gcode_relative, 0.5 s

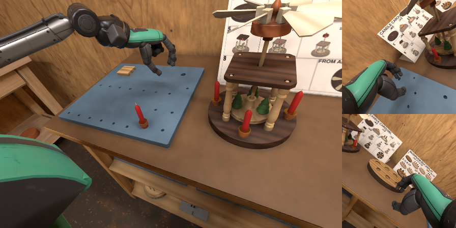R 380 -414 194, 24 8 -97, 92 30 26, 32, tips 15 23 124, 24 71 125, 6 70 125, -10 40 66, -21 39 60. L 504 348 121, 25 -8 -97, -91 32 -26, 32, tips 15 -24 124, 24 -70 125, 6 -71 125, -10 -40 66, -21 -39 59. Base. Head 36 32. Camera 183 53 336, 52 50 -69, 57 -80 -15

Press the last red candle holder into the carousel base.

T1 G91 G1 X-0.1 Y0.0 Z-0.5 A0.0 B0.0 C0.0 S32.5
M100 (head) -10.0 -1.5
